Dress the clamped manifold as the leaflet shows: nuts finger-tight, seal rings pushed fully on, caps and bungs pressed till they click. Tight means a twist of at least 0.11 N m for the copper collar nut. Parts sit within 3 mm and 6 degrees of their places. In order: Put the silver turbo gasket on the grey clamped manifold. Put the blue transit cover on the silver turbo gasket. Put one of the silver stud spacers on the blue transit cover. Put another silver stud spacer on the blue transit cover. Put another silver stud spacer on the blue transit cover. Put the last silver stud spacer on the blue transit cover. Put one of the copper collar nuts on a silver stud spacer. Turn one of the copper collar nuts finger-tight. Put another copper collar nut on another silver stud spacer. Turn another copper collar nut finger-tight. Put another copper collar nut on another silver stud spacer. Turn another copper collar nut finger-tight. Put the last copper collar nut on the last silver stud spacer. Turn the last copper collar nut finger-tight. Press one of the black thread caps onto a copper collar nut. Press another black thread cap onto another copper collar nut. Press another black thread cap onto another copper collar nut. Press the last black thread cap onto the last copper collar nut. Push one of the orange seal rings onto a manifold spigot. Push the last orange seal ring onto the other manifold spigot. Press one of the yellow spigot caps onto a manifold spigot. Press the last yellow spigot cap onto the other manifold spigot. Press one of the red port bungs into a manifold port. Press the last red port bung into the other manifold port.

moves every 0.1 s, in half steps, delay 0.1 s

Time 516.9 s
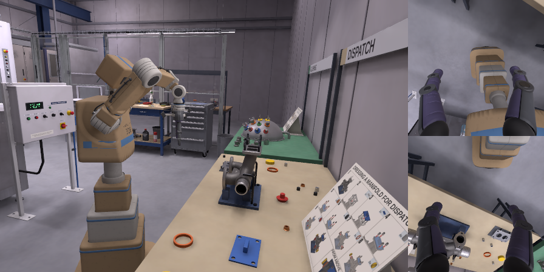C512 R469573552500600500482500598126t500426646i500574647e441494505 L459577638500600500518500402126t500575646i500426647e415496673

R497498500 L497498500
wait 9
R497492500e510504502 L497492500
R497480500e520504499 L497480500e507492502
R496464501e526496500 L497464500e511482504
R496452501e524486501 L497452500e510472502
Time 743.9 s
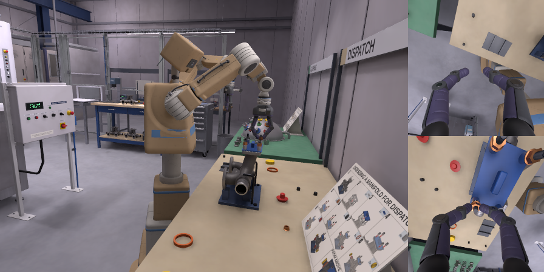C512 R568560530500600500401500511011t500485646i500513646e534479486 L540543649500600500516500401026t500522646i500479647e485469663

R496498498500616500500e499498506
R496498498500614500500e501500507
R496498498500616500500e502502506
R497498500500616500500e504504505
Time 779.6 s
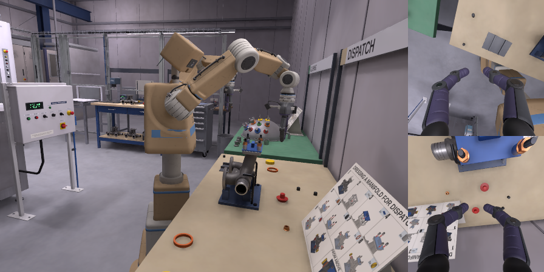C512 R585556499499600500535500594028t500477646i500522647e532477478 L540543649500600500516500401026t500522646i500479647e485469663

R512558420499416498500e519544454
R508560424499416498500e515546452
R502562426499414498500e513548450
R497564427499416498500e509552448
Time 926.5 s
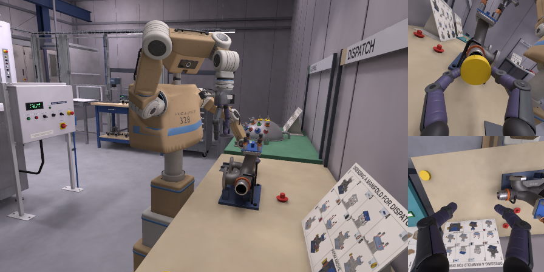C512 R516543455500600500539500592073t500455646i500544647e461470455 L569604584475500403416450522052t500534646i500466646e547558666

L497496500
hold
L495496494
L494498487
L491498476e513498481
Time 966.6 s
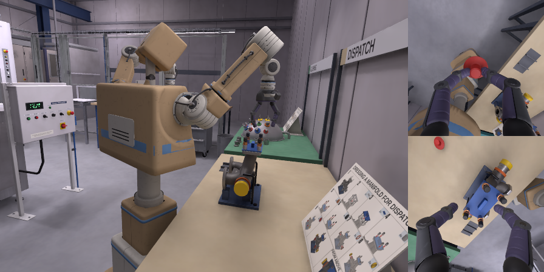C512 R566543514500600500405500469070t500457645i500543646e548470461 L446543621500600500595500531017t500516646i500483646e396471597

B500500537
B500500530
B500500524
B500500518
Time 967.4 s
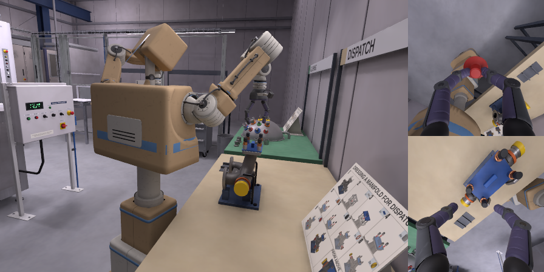C512 R562543532500600500411500455070t500457645i500543646e552470477 L428543620500600500589500545017t500516646i500483646e381471589

L503496495
L510496490500502497500
L519504479499504493500
L530514470497504490500
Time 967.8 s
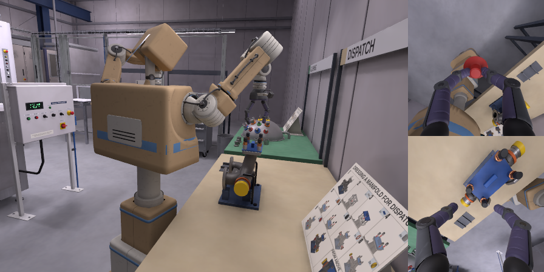C512 R562543532500600500411500455070t500457645i500543646e552470477 L429543619500600500590499544017t500516646i500483646e382470589

L544524462495506484500
L554532456495510478500
L561540448494514471500
L565546444495516465500
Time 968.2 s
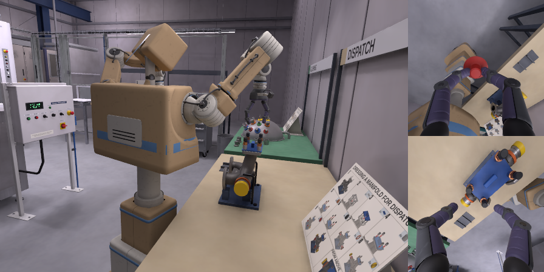C512 R562543532500600500411500455070t500457645i500543646e552470477 L439548612511599497591491540017t500516646i500483646e378475593

L567550443494518461500
L567550443493518457500e474560534
L568550441495518453500e475564533
L567552440496518451500e482572535
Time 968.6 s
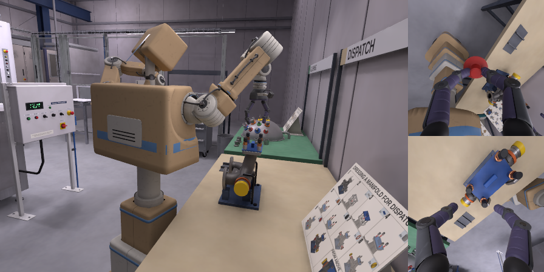C512 R562543532500600500411500455070t500457645i500543646e552470477 L454559600536593491590467529017t500516646i500483646e373486601

L567552440498518447500e491580536
L567552443501518448500
L567554443501516448500
L568556441503514446500
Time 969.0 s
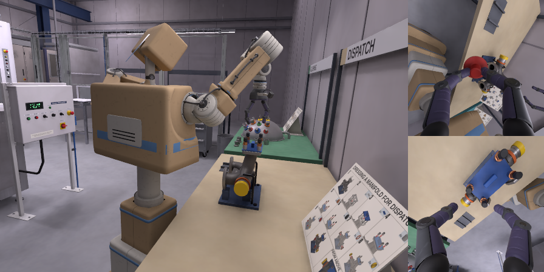C512 R562543532500600500411500455070t500457645i500543646e552470477 L470571587565574482576438517017t500516646i500483646e372502608

L567554443505512447500
L565556444507510448500
L567560446505508449500e546644496
L568560444506506451500e557642482
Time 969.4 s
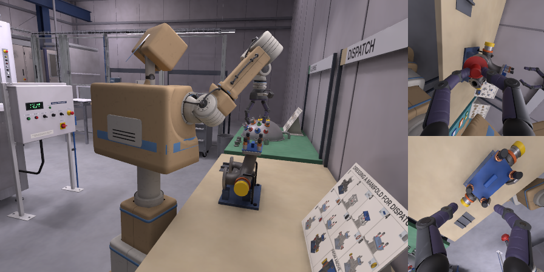C512 R562543532500600500411500455070t500457645i500543646e552470477 L486582575585546476549413509017t500516646i500483646e379528613

L568560441509504454500e566640464
L567558443507502458500e568630450
L564554445506500464500e567612440
L558548450506500469500
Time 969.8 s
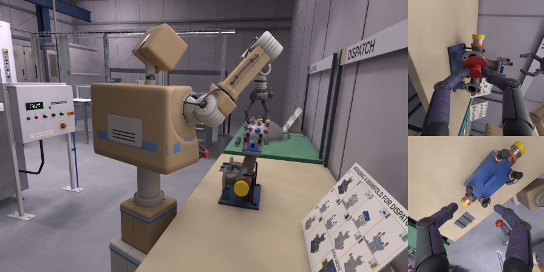C512 R562543532500600500411500455070t500457645i500543646e552470477 L502594563595518474520402504017t500516646i500483646e392556606

L545536458505498478500
L533528468503498485500
L521518478502500490500
L513510487502500496500
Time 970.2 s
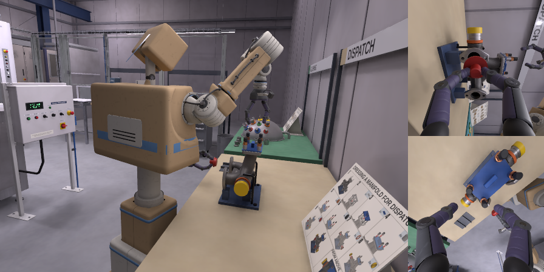C512 R562543532500600500411500455070t500457645i500543646e552470477 L512602554597502474502400501017t500516646i500483646e403571595

L505504493
hold
hold
hold
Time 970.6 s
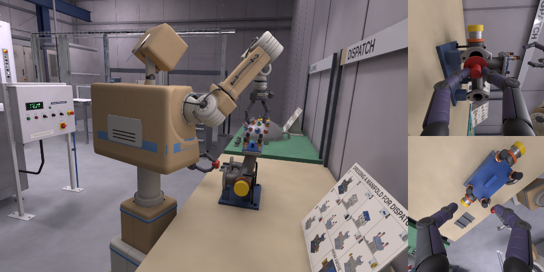C512 R562543532500600500411500455070t500457645i500543646e552470477 L514604553597500474500400500017t500516646i500483646e405574592

hold
hold
L496498501
L494498502
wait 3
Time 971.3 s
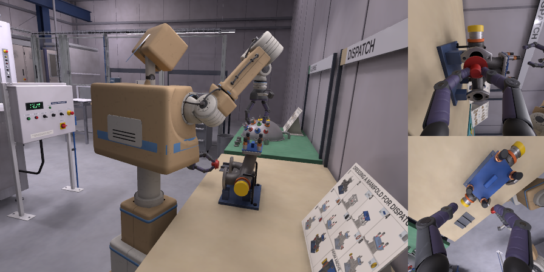C512 R562543532500600500411500455070t500457645i500543646e552470477 L514604553597501474501400500017t500516646i500483646e404573592

L503496497
L511496494
L521496491
L529496492
L534496491
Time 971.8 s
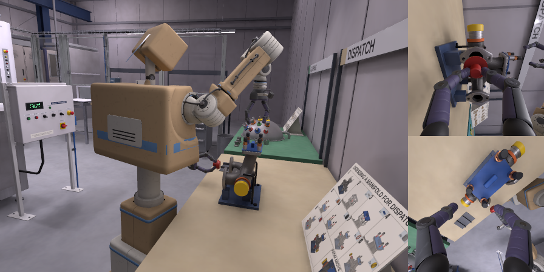C512 R562543532500600500411500455070t500457645i500543646e552470477 L517604552597500474501400500017t500516646i500483646e407574591

L532496489502500499500
L528496490
L524496491500500500500
L519496492
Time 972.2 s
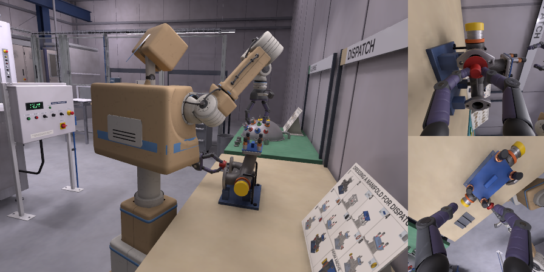C512 R562543532500600500411500455070t500457645i500543646e552470477 L524604550596500474500400500017t500516646i500483646e413575588

L515498496
L512498495
L509498495
L505496496
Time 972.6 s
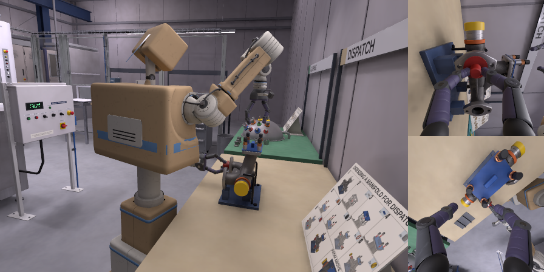C512 R562543532500600500411500455070t500457645i500543646e552470477 L529604549596500474500400500017t500516646i500483646e416575585

L500496497
hold
hold
L499496498
L500496500
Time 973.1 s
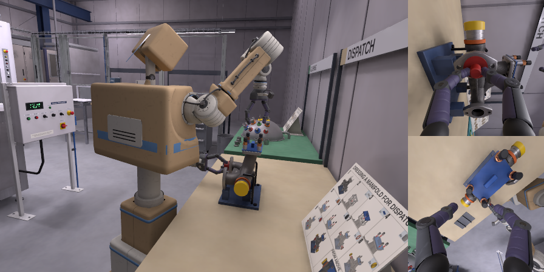C512 R562543532500600500411500455070t500457645i500543646e552470477 L530604548596500474500400500017t500516646i500483646e417575585

L502496499
L505498496
L506498498
L507496496
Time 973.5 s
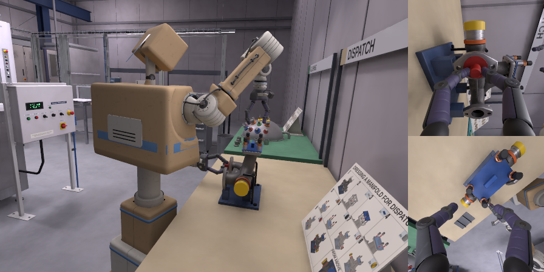C512 R562543532500600500411500455070t500457645i500543646e552470477 L531604548596500474500400500016t500516646i500483646e418575584

L512496495
L513496494
L516496495
L516496495
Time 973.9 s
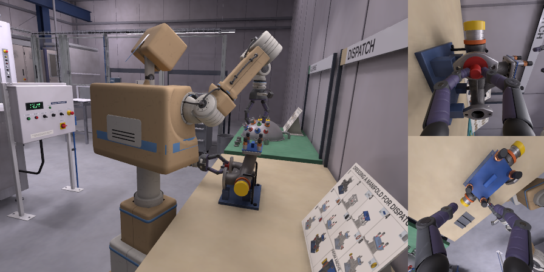C512 R561543532500600500411500455070t500457645i500543646e552470477 L531604548596500474500400500016t500516645i500483646e419575583

L516496495
L516496495
hold
hold
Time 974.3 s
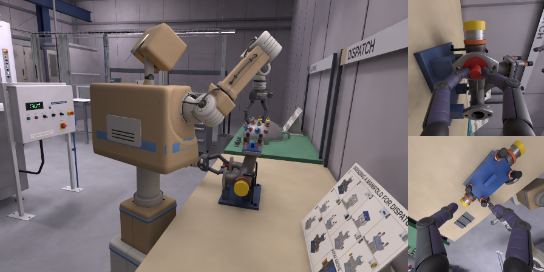C512 R561543532500600500411500455070t500457645i500543646e552470478 L532604548596500474500400500016t500516645i500483645e419575583

L503496497
L496496501t500493498i500512497
L496496501t500497499i500504499
Lt500501500i500499500
Lt500503500i500497500
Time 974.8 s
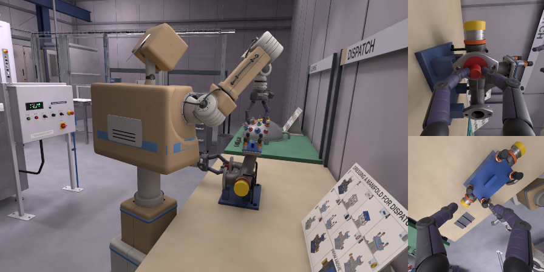C512 R562543532499600500411500455070t500457645i500543646e552470477 L531604548596500474500400500017t500516646i500483646e418575584

Lt500504500i500496500
hold
hold
Lt500502500
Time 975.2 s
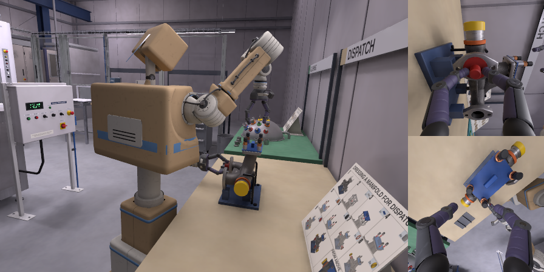C512 R562543532500600500411500455070t500457645i500543646e552470477 L531604548596500474500400500026t500521646i500479646e418575584

Lt500503500i500499500
Li500499500
Li500499500
Li500499500
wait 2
L493496501
L487496503
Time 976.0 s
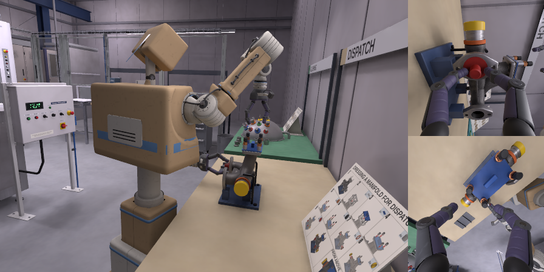C512 R562543532500600500411500455070t500457645i500543646e552470477 L531604548596500474500400500030t500524646i500477646e418575584

L477496506500500497500
L465496511500500500500t500502500i500498500
L447488517497500505500e462480542
L432478530492500512500
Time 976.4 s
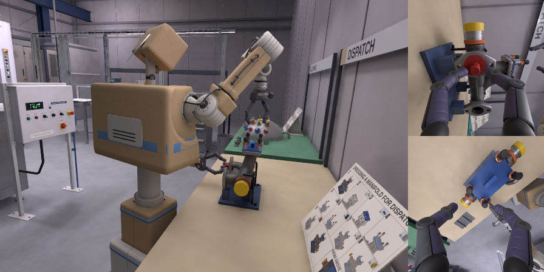C512 R562543532500600500411500455070t500457645i500543646e552470477 L527603550597500474500400500031t500524646i500477646e415575587

L425464544485498523500
L418452552478498531500
L418446554474496537500
L418444554472494541500e425392564
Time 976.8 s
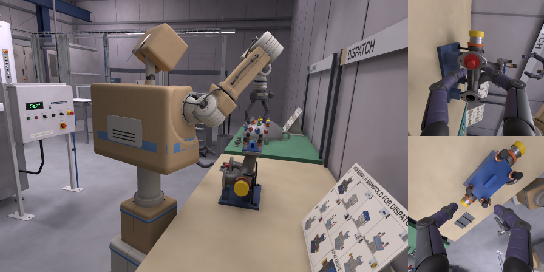C512 R562543532500600500411500455070t500457645i500543646e552470477 L511597558596513475516402510034t500526646i500475646e400564601

L421442555471490547500
L423444555469486551500
L423444555469482551500
L426444555471480553500
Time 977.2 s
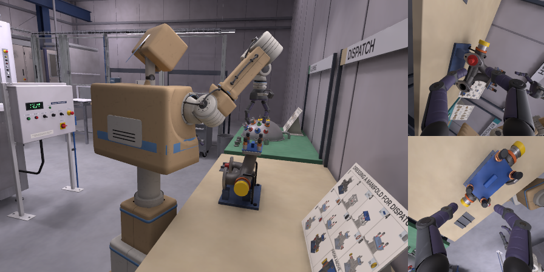C512 R562543532500600500411500455070t500457645i500543646e552470477 L494586570589539477544417533034t500526646i500475646e385540612

L425444556470474555500e463364496
L423442558473468558500
L426444555476466559500
L428444557477462557500
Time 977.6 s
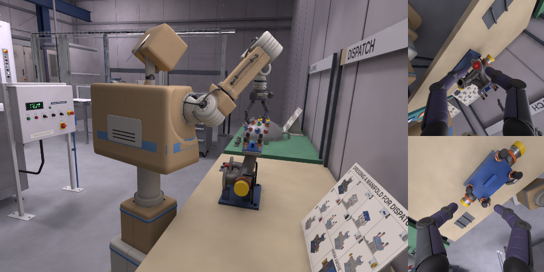C512 R562543532500600500411500455070t500457645i500543646e552470477 L477576583573565481562448559034t500526646i500475646e375513611

L428444557483458555500
L426444558485456554500
L425442556488456551500
L426442555494456549500e524430470
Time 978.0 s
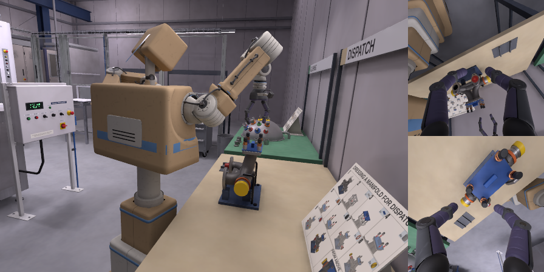C512 R562543532500600500411500455070t500457645i500543646e552470477 L461565595548587488554481582034t500526646i500475646e372496606

L428444554497458544500e530432467
L429446553500460541500e532434463
L427446552502462537500e534428454
L428446551504464533500e535432451
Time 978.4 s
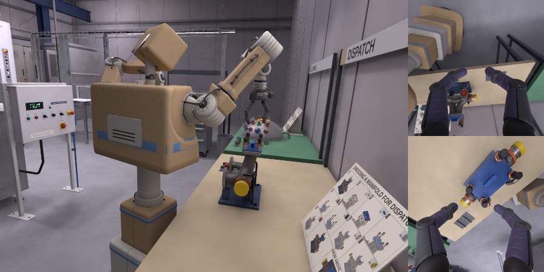C512 R562543532500600500411500455070t500457645i500543646e552470477 L445554608521598495530498595034t500526646i500475646e376483599

L439452545505472525500e534450459
L449460536504480520500e531462465
L463472525503488513500e525474474
L479482515504492507500
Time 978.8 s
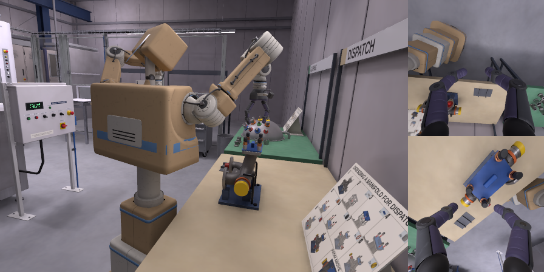C512 R562543532500600500411500455070t500457645i500543646e552470477 L431545618503600499509501600034t500526646i500475646e380472590

L489490506
hold
hold
hold
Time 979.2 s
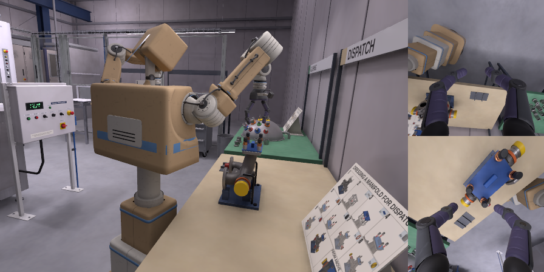C512 R562543532500600500411500455070t500457645i500543646e552470477 L428543620500600501506499600034t500526646i500475646e382470588

hold
hold
L499498496
hold
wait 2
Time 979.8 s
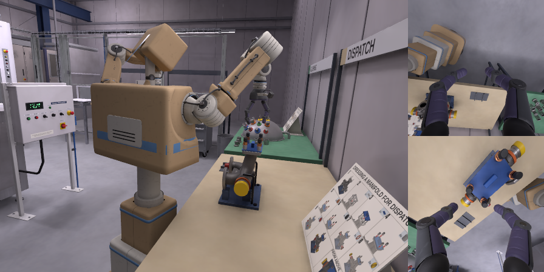C512 R562543532500600500411500455070t500457645i500543646e552470477 L428543620500600501506499600034t500526646i500475646e382470588

hold
B500500496
B500500490
B500499484
B500499479
B500499474
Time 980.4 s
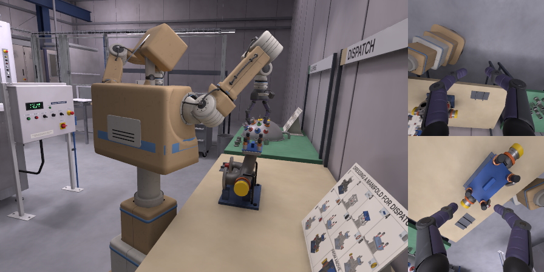C512 R563543529500600500410500457070t500457645i500543646e552470474 L431543620500600501509499600034t500526646i500475646e384470590

B500499469
B500499464
B499498460
B499498454
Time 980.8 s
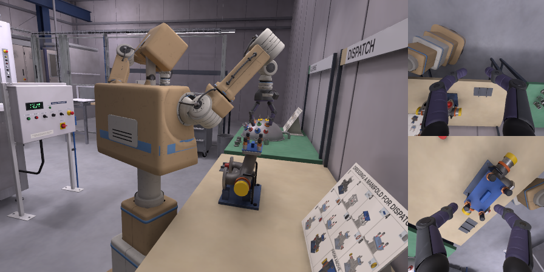C512 R566543518500600500406500466070t500457645i500543646e549471464 L443543620500600501518499598034t500526646i500475646e393470594

L499498496 B500498450
B500498444
B500498440
B499498437
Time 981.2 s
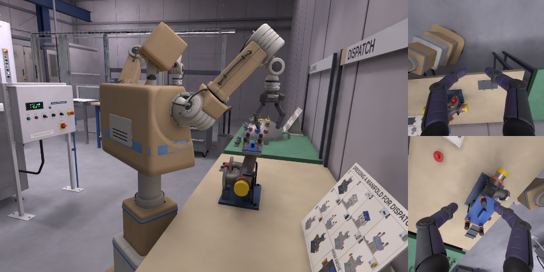C512 R568543499500600500402500480070t500457645i500543646e544471448 L462543618500600501532499595034t500526646i500475646e409470600

B499497434
B500497431
B500497428
B499497424
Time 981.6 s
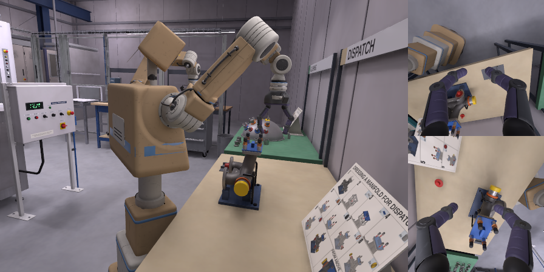C512 R566543473500600501400500500070t500457645i500543646e533470428 L486543611500600501550499586034t500526646i500475646e431470604

B499497423
B499497420
B499497419
B500497417
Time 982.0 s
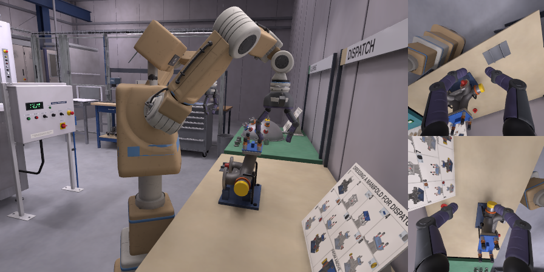C512 R558543444500600501403500523070t500457645i500543646e515471408 L513543597500600501569499572034t500526646i500475646e457470603

B500497414
B499497416
B499496414
B499496415
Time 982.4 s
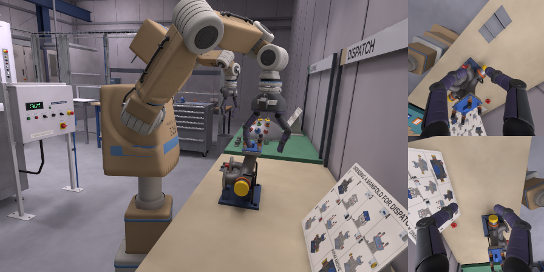C512 R542543416500600501412500547070t500457645i500543646e491471392 L537543575500600501585500552034t500526646i500475646e485470595

B499497415
B499497414
B500497416
B500497417
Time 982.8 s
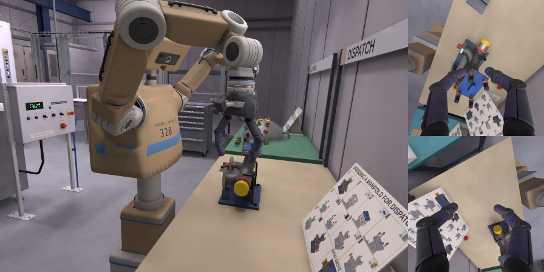C512 R518543392500600501427500569070t500457645i500543646e463471382 L555543547500600501596499528034t500526646i500475646e509470580

B499497419
B499497418
B499497422
B499497424
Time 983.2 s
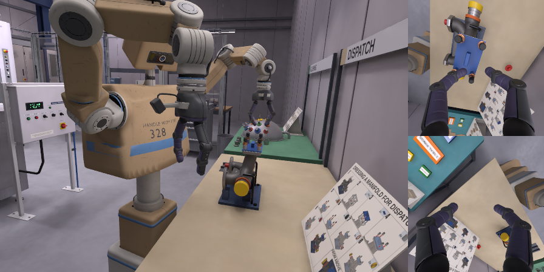C512 R490543375500600500447500585070t500457645i500543646e434471380 L565543517501600500600499504034t500526646i500475646e529470560

B500497426
B500497430
B499497433
B499498436
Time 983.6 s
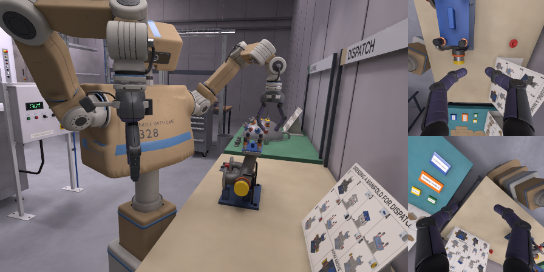C512 R463543367500600500467500594070t500457645i500543646e409471384 L567543488501600500598499481034t500526646i500475646e541470538

B500498440
B500498445
B499498447
B499498452
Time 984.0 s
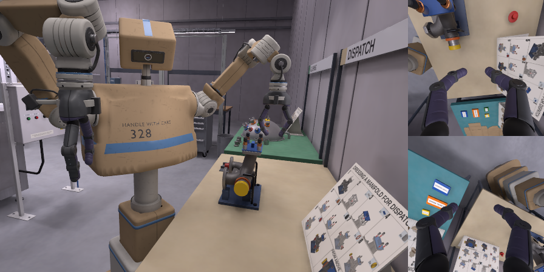C512 R439543365501600500485500599070t500457645i500543646e390471391 L564543465501600500593499463034t500526646i500475646e548470519

B500498458
B500499462
B500499467
B500499471
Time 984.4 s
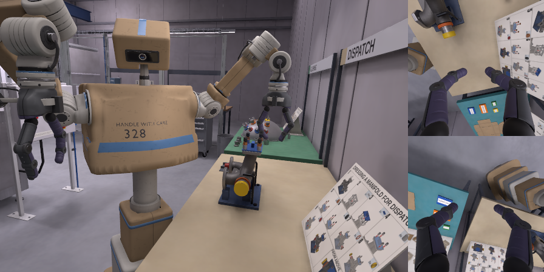C512 R422543366501600500498500600070t500457645i500543646e377471399 L559543449501600500587499451034t500526646i500475646e550470504

B500499477
B500499482
B500499487
B500500493
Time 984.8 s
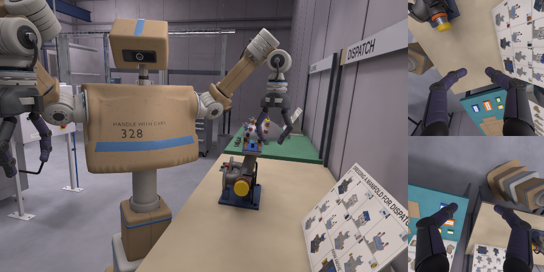C512 R413543368501600500505500600070t500457645i500543646e370471404 L555543440501600500584499445034t500526646i500475646e551470496

hold
hold
hold
hold
